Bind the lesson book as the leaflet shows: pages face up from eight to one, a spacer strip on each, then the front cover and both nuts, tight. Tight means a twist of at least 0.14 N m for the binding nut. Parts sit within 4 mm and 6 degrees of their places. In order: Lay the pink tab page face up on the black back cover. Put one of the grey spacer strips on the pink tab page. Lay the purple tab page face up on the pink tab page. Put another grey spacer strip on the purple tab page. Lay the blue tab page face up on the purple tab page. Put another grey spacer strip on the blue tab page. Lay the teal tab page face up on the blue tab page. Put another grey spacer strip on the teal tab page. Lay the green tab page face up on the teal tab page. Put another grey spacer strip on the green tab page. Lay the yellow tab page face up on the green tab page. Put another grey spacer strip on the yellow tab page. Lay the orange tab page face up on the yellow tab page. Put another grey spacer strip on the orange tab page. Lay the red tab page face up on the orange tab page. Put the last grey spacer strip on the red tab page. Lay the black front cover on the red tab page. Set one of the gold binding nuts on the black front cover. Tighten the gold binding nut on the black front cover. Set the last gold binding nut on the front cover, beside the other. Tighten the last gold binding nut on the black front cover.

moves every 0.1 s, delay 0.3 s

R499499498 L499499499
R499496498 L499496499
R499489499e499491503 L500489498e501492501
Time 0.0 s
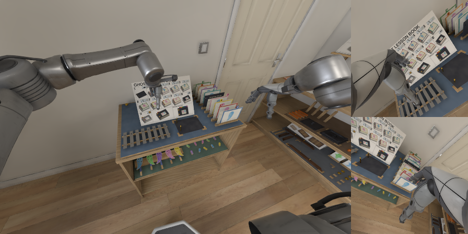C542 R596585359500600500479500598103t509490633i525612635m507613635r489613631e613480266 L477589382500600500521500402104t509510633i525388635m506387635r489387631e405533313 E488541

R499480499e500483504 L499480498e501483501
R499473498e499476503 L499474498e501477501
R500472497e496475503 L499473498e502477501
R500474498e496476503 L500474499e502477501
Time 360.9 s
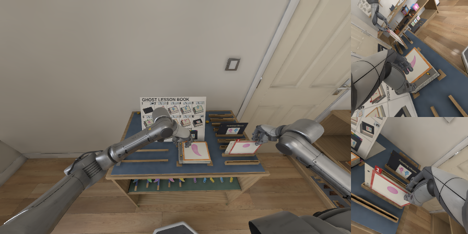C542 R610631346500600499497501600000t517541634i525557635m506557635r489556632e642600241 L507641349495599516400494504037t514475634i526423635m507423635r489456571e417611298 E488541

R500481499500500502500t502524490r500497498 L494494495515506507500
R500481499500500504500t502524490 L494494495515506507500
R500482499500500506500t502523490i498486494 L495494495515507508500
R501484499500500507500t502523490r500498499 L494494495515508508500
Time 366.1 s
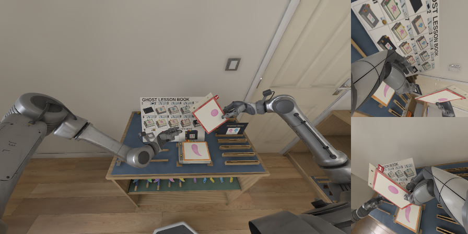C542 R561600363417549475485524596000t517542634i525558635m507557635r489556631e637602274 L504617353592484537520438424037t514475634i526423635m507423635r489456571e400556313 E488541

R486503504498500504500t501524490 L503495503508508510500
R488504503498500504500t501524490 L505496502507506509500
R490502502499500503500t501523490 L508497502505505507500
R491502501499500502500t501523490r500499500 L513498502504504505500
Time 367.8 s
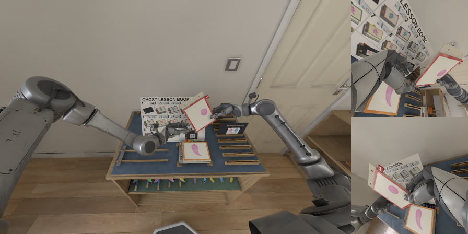C542 R548604367411536471481528594000t517542634i525558635m506557635r489556631e629609280 L514616356599506515517462409033t515473634i526424635m507424635r489456571e410546316 E488541

Rt500523490 L519501501t500496499i500503499m500503499r500499499
Rt500523490 L516501501t500499500i500501500m500501500r500499500
Rt500523490 L513500500t500501500i500499500r500500501
Rt500523490 L511499500t500498500i500501500m500501500r500500499
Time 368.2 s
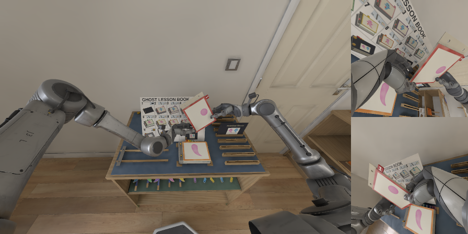C542 R548604367411536471481528594000t517542634i525558635m506557635r489556631e629609280 L523617357598505518518461410031t515473634i526425635m507426635r489457571e416549318 E488541

Rt500523490 L508499500t500500501i500501500m500501500r500501500
Rt500523490 L506499500t500498500i500504500m500502500
Rt500523490 L503499500t500497500i500501500m500502500
Rt500523490 L501499499t500499500m500501500
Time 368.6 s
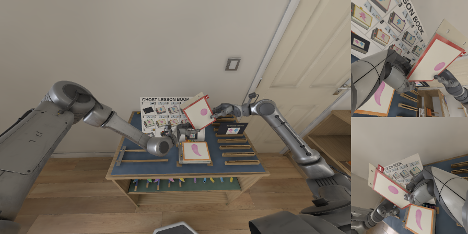C542 R548604367411536471481528594000t517542634i525558635m506557635r488556631e629609280 L528617358598505518518461410027t515470634i526426635m507427635r489456571e421551320 E488541

Rt500523490
Rt500523490 Lt500496499i500502500m500502500r500499499
Rt500523490i497486494 Lt500501500i500500501m500500501r500499500
Rt500523490 Lt500498500i500503500m500503500
Rt500523490 Lt500497501i500505500m500505500r500500501
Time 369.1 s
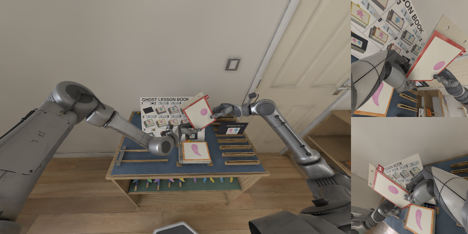C542 R548604367411536471481528594000t517542634i525558635m506557635r488556631e629609280 L530617358598505518519461410024t515469634i526428635m507429635r489457571e422551320 E488541

Rt500523490 Li500506500m500505500
Rt500523490i498485493 Lt501496500i500505500m500505500
Rt499523490r500499500 Lt501495500i500505500m500505500
Rt499523490 Lt501495500i500505500m500505500
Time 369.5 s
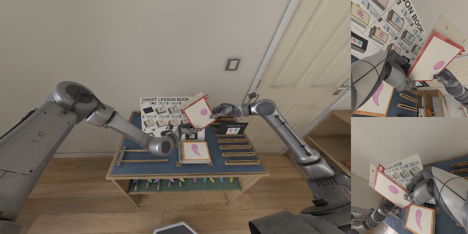C542 R548604367411536471481528594000t517542634i524559636m506557635r488556631e629609280 L530617358598505518519461410017t516466635i526432635m507434635r489456571e422551320 E488541

Rt499523490m500495498 Lt501495500i500505500m500505500
Rt499523490 Lt501495500i500506500m500505500
Rt499523490r500498499 Lt500499500i500506500m500501500
Rt499523490 Lt501494498i499502499m499502498r500500499
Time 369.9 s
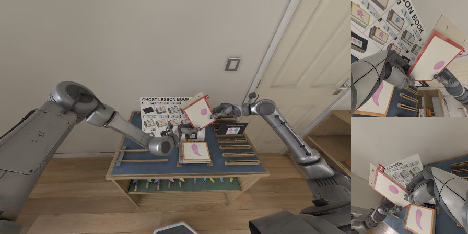C542 R548604367411536471481528594000t517542634i523559635m506557635r488556631e629609280 L530617358598505518519461410005t517460635i526439636m507440636r489456572e422551320 E488541

Rt499523490 Lt501487495i498504497m499505497r500500497
Rt499523490r500499500 Lt502480492i498507496m499508496
Rt499523490 Lt502481493i498509496m500509496r500500497
Rt499523490 Lt502482493r500500497
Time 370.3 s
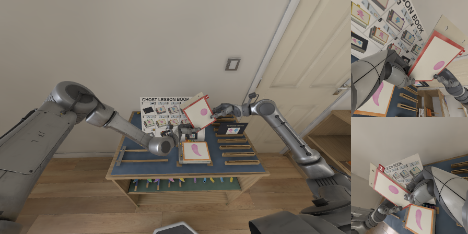C542 R548604367411536471481528594000t517542634i523559635m506557635r488555631e629609280 L530617358598505518519461410002t517459635i526441636m507442635r489456571e422551320 E488541

Rt498523490r500498499 Lt501482494m499509496r500500497
Rt498523490 Lt501482493r500500497
Rt498523490 Lt501482493r500499497
Rt499512496i500492497m500497499r500499500 Lt501482493r500499497
Rt500501500i500499500m500500501r500501500 Lt501482493r500499497
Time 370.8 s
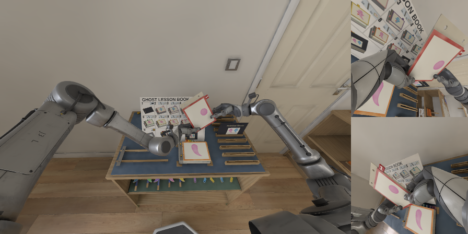C542 R548604367411536471481528594000t517542634i523559635m506557635r488555631e629609280 L530617358598505518519461410000t517458634i525441635m507442635r489456566e422551320 E488541

Rt500499500i499500500m500501500 Lt501482493
Ri499501500r500501500 Lt501482493r500499498
Rt500500499m500501499r500502500 Lt501482493
Rt500500499i500501500m500502500r500502500 Lt501482493r500499499
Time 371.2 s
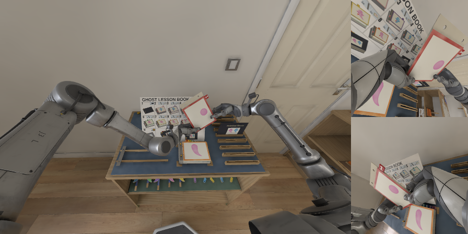C542 R548604367411536471481528594001t517541634i524560636m506557636r488555631e629609280 L530617358598505518519461410000t517458634i525441635m506442635r489455562e422551320 E488541

Rt499496500i500504499m500505500r500505500 Lt501482493
Rt499491500i501510499m500510500r500512500 Lt501482493
Rt499491501m500510500r500512500 Lt500483493
Rt499495500i501505500 Lt500483493m500508496
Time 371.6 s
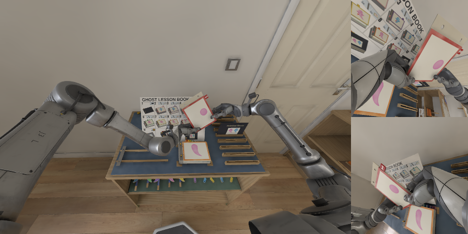C542 R548604367411536471481528594004t517540634i523562636m506559635r488557631e629609280 L530617358598505518519461410000t517458634i525441635m506442635r489454560e422551320 E488541

Lt500483493
Lt500482493
Lt500482493
Lt500482493
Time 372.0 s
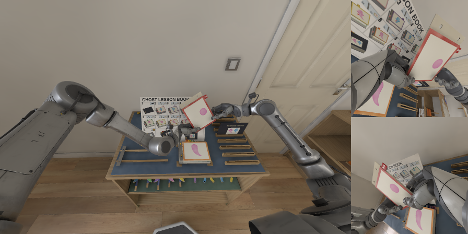C542 R548604367411536471481528594023t515531634i524571635m506570636r488570631e629609280 L530617358598505518519461410000t517458634i525441635m506442635r489454560e422551320 E488541

Lt500483493
Lt500483493
Lt500483493
R500498499 L498500499t500483493
R503497500 L495502498t500483493
R508495502 L493504497499499499500t500483494
R512494503 L494504495497498498500t499483494
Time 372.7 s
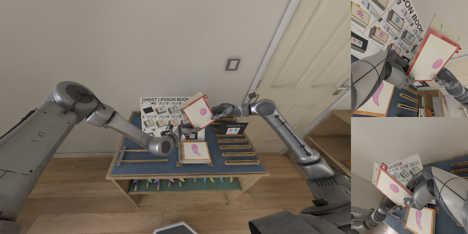C542 R548604367411536471481528594023t515531634i524571635m506571636r488571631e629609280 L530617358598505518519461410000t517458634i525441635m507442635r489454560e422551320 E488541

R515492504 L497503494496497497500t499483494
R519491504 L501501494495496495500t499482493
R523491506501500497500 L504500493494495494500t499482493
R526491507502500494500 L505500491492494493500t499482493
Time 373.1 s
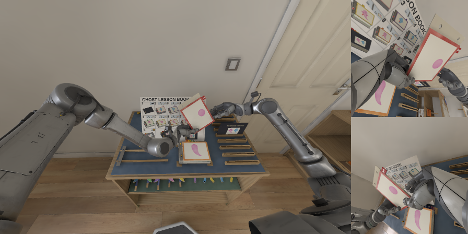C542 R551603368411536471481528594023t515531634i524571635m506571636r488571631e630608280 L528619357598504519519459411000t517458634i525441635m507443635r489454560e421553320 E488541

R525493507503499491500 L506501490491493493500t499483493
R523496506504499488500 L507501490490493492500t499483494
R521498506505500485500t500502501i500498501m500497500r500498500 L508501489489492490500t499483494
R521499505505500484500t500502500i501500500m500499499 L508501488488491490500t499483494
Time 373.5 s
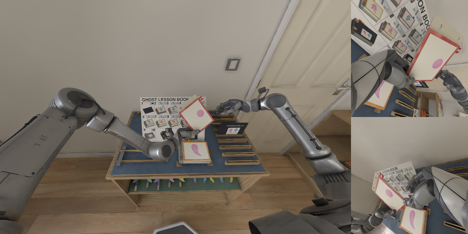C542 R560600371413540472482528594023t515531634i524571635m506571636r488571631e632603281 L529619355597499526522450416000t517458634i525441635m507443635r489454560e421556319 E488541

R522499505505500484500t501511498i500495499m500496499 L508501487488491490500t499483493e509516500
R522499505505500484500t500502500i500498500m500499500 L508501488488491490500t499483493
R522499505505500484500t500507498i499495499m500498499 L509501488488491490500t499483493
R521499505506499485500t499495501i500501500m500501500 L509500488488491490500t499483494m499507497
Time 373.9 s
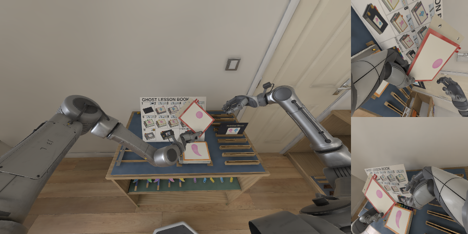C542 R570600375422557474486525596020t516532634i525570636m506569635r488569631e636595282 L532620352593492537523434428000t517458634i525441635m507443635r489454560e422563319 E488541

R520500505506499485500t499496501 L509500487488491490500t499483494
R521500505505500484500m500501501 L509501488489490490500t499483494
R521500506505500484500 L509501488489490490500t498483493
R521500506505500484500 L510500488488491489500t498483493
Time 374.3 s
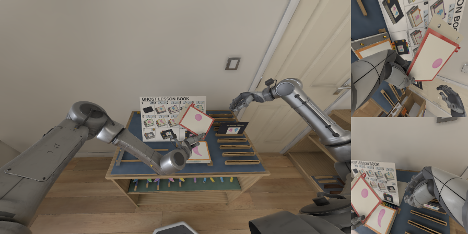C542 R581600378437574479491520597012t517538633i524566635m506567634r488569631e639587283 L535620348585487550521420444000t517458634i525441635m507443635r489454560e425568319 E488541

R520501506506500484500 L509500488488491489500t498483493
R520502505506500484500 L509500487488491490500t498483493
R519504503505500484500 L509501487488491490500t498483493
R518507503505500485500 L509501489488491490500t498483493
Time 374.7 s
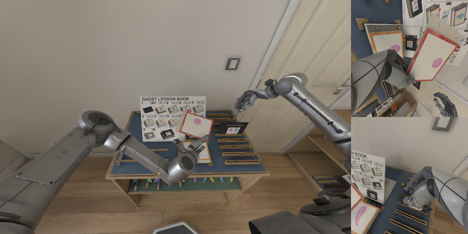C542 R590601381455588484494515599018t516534634i525568635m506568635r488569631e641581284 L539620345576485564515409461000t517458634i525441635m506443635r489454560e429577317 E488541

R516511502505499486500 L507503491489491491500t498483494
R514514501505499487500 L506507492490492492500t498483494
R512517499504500487500 L504511493491493492500t498483494
R510519499504500488500 L503513495492494493500t498483493
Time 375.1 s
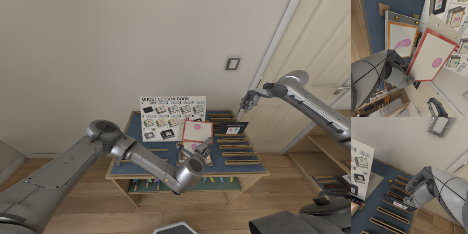C542 R599603383473596490497509600018t516534634i525568635m506568635r488569631e643578283 L542621341566486574506403477000t517458634i525441635m506443635r489454560e433585315 E488541

R508521499503500491500 L501515497493495494500t498483493
R506521499503500493500 L501517497494495494500t497483493
R504519499502500495500 L501516498495496495500t497483494
R501516498 L500513498495497496500t497483494
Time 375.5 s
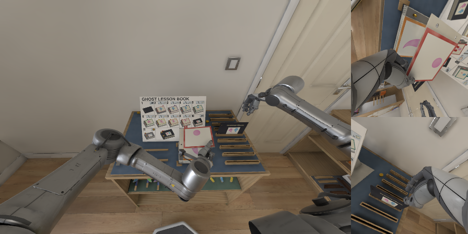C542 R605610384491600496497504600018t516534634i525568635m506568635r488569631e643579281 L544625339556490582496400491000t517458634i525441635m506443635r489454560e436594312 E488541

R500513498 L499509499496498497500t497483494
R499509498 L499507499497498498500t497483493
R499505499 Lt497483493
R499502499 L499501498t497483493
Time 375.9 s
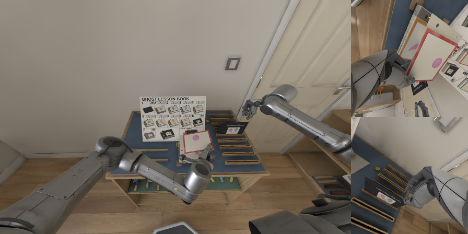C542 R608619385500600499497501600018t516534634i525568635m506568635r488569631e643583279 L544632339549494587488401500000t517458634i525441635m506443635r489454560e437600309 E488541

Lt497483494
Lt497483494
Lt497483494
L499500499t496483493
